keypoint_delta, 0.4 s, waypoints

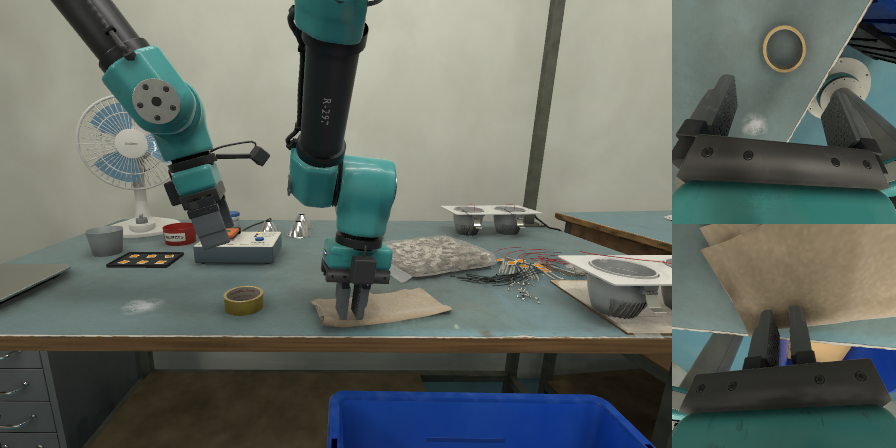R 23 251 495, -11 99 -2, 97 11 20, 14. L -188 140 539, 25 97 6, 22 0 -98, 90. Camera 277, 0 23 97, 100 -1 0

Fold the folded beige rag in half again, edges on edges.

R500512498500499499500499501 L500500500
